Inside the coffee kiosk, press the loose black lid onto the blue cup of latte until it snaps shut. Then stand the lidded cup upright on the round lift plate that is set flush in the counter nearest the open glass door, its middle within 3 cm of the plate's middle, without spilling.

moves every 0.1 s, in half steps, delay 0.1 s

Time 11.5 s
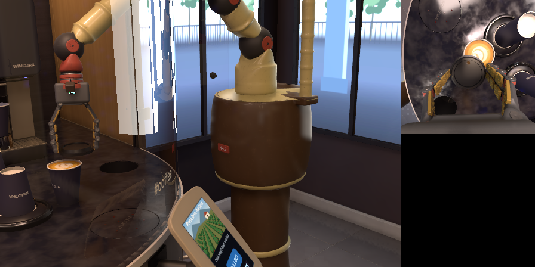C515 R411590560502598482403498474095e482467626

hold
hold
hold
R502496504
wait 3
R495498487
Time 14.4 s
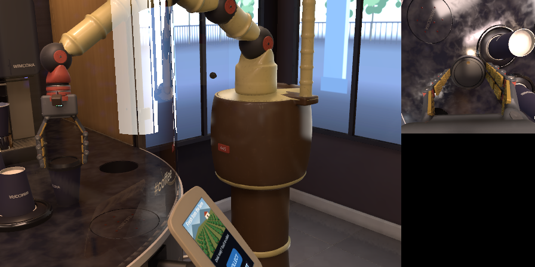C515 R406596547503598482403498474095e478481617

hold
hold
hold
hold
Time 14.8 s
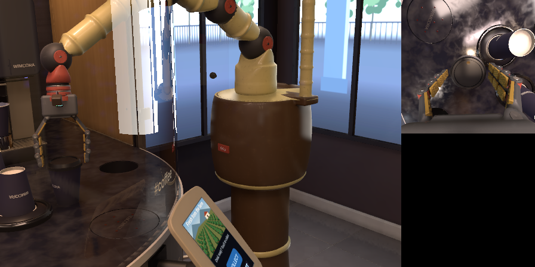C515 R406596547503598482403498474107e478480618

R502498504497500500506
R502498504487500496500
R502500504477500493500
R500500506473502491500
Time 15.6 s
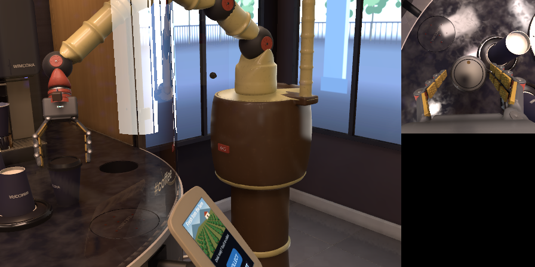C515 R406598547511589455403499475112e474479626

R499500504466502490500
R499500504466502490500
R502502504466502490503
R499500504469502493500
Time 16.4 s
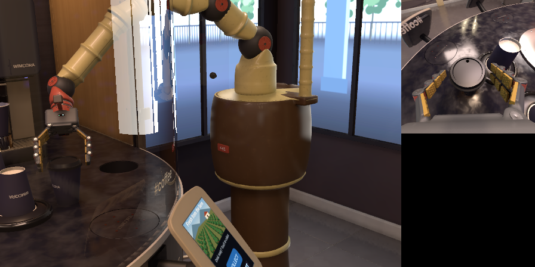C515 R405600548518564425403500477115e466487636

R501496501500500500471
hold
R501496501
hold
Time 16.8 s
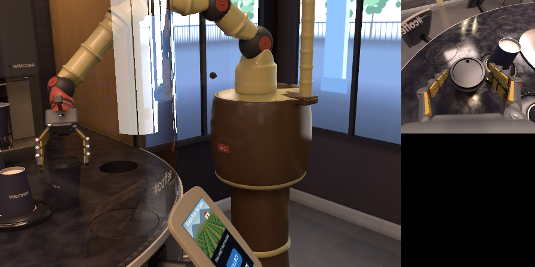C515 R405600548518564425403500477103e466488636

hold
hold
hold
hold
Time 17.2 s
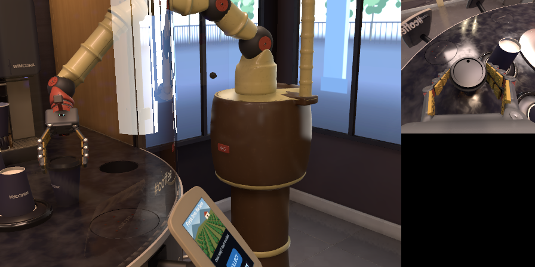C515 R405599549518564425403500477094e466487636

hold
hold
R504498498
hold
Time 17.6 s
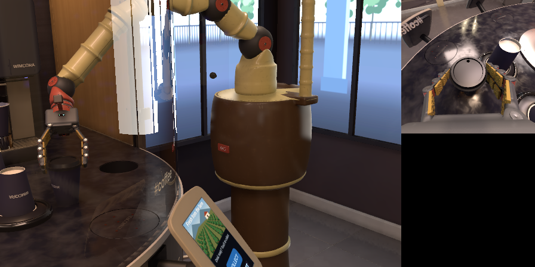C515 R405599548518564425403500477094e466488636

hold
hold
R507482498
R510466495
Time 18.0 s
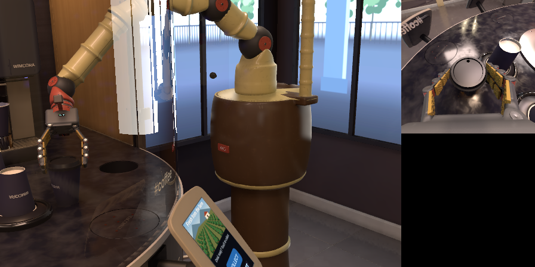C515 R405599548518564425403500477094e466488636

R519456488500498500500
R534458480500494500500
R552472466499492499500
R561486453499490499500
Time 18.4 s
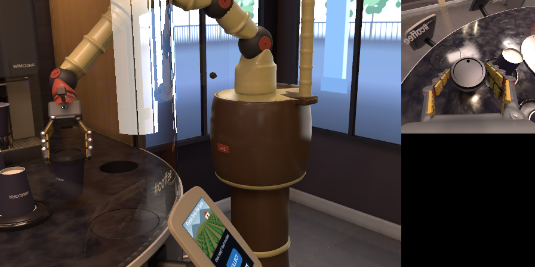C515 R411592544520564425403500474094e469482635

R567496447500488500500
R567494447500486500500
R570494450499486499500
R570494453499488499500
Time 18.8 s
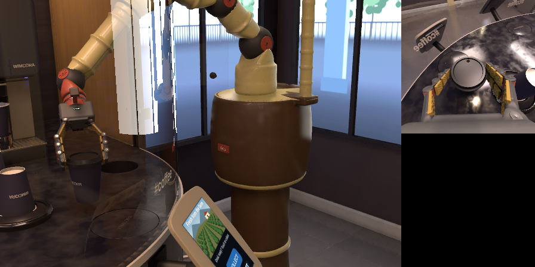C515 R425592533527564428406500466094e474480628

R569494454499488501500
R567492453499488501500
R564494453499488499500
R560498455499490499500
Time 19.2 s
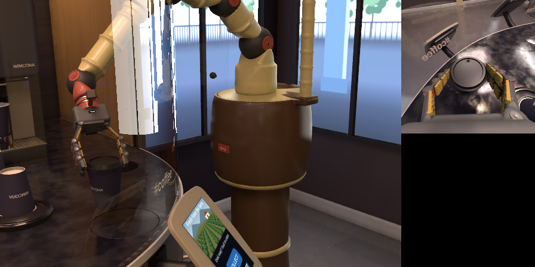C515 R440592521533564430410500457094e480480621

R549504464499492499500
R540508474499494499500
R526512486
R515512495
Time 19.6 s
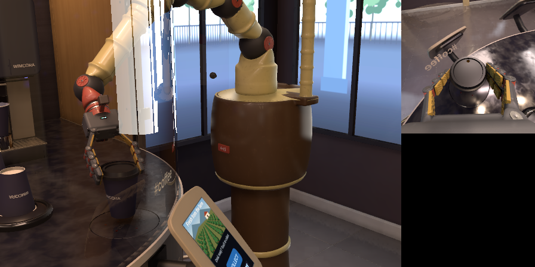C515 R450595513537563432412501452094e484482615

R507506501
hold
hold
hold
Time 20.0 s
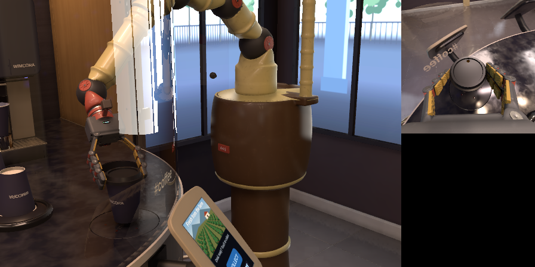C515 R451597512537563432412500452094e484483613

hold
R499494504
R497492506
hold
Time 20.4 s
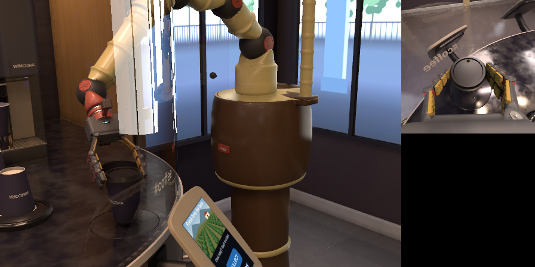C515 R451597512537563432412500452094e484483613

hold
hold
R502502504
R502508504
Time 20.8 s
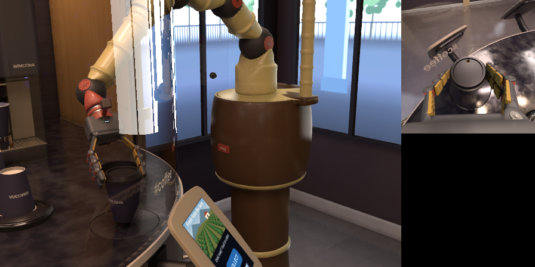C515 R451596513537563432412500452094e484483614

R502510504
R500508503500500500515
R500504503
hold
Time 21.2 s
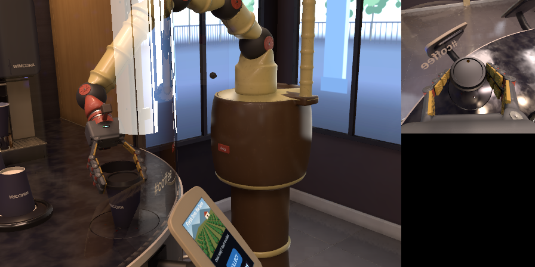C515 R451600513537563432412501452094e484485613

hold
hold
hold
hold
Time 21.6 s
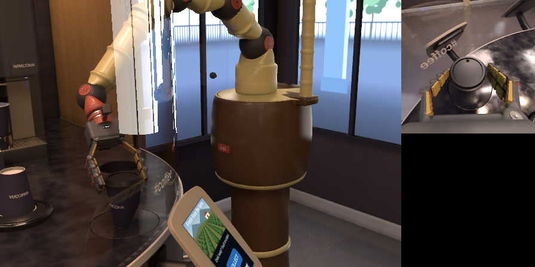C515 R451600513537563432412501452106e484486613

hold
hold
hold
R494486513
R488474525499500501503
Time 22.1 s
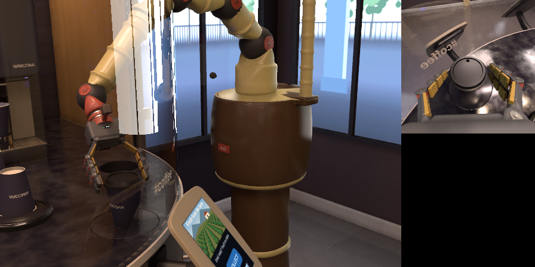C515 R451600513537563432412501452109e484486613

R482458538
R477446546500500500505
R473436551
R473434551501498499506
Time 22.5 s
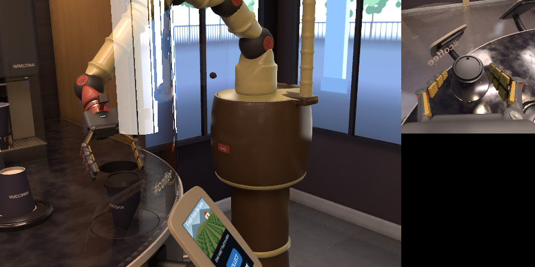C515 R447592519537563432412500452109e483479618

R478440545
R479448538500500500500
R487462529
R491474519
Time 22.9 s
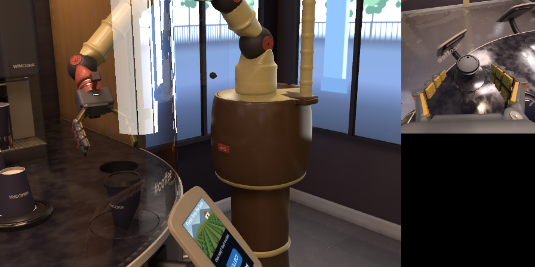C515 R442580529537563432412500452115e483471625

R498486511
hold
hold
hold
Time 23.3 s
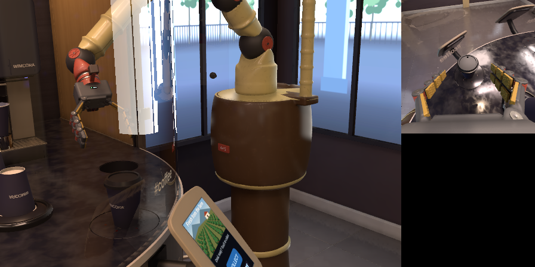C515 R440577531537563432412500452115e483469627

hold
hold
hold
hold
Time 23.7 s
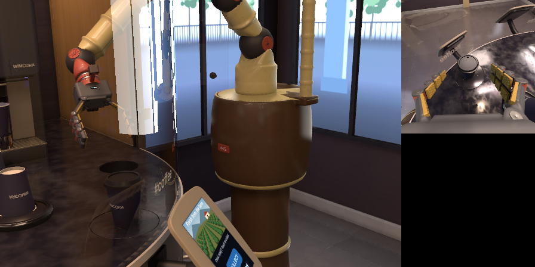C515 R440577531537563432412500452115e483469627

hold
hold
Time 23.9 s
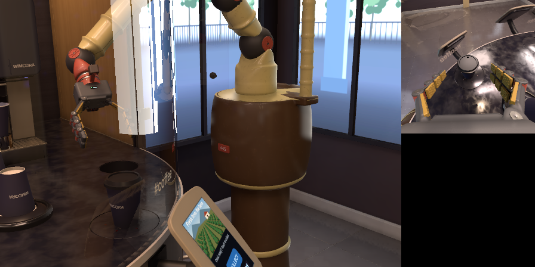C515 R440577531537563432412500452115e483469627

hold
hold
hold
R500496503
done
